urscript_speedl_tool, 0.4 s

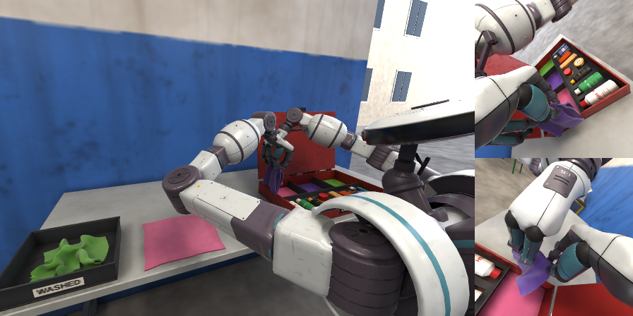R 178 331 1086, -4 100 6, -91 -2 -41, 2, tips 25 41 153, 34 65 155, 6 63 155. L 211 332 1013, -7 98 18, -92 1 -40, 5, tips 19 -42 154, 30 -67 155, 5 -67 156. Base. Camera 1361, 1 28 96, 100 -2 0

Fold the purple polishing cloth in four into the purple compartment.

speedl(in_tool([0.000, 0.000, 0.000, 0.00, 0.00, 0.00]), a=5) # right
rq_move(255) # right
set_thumb([0.000, 0.000, 0.000]) # right
set_index([0.000, 0.000, 0.000]) # right
set_middle([0.000, 0.000, 0.000]) # right
speedl(in_tool([0.000, 0.000, 0.000, 0.00, 0.00, 0.00]), a=5) # left
rq_move(255) # left
set_thumb([0.000, 0.000, 0.000]) # left
set_index([0.000, 0.000, 0.000]) # left
set_middle([0.000, 0.000, 0.000]) # left
set_base([0.029, -0.135, -0.002])
